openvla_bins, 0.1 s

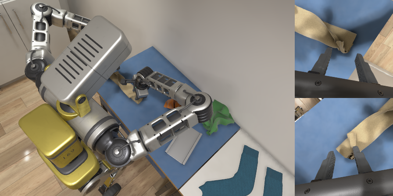R -59 -20 1054, -25 37 90, -26 -92 30, 39. L -187 -183 1143, 3 64 77, -79 -45 41, 50. Base. Camera 1789, 11 -52 -85

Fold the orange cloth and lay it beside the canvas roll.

130 128 126 127 128 127 90 131 129 128 128 128 129 128 128 128 128
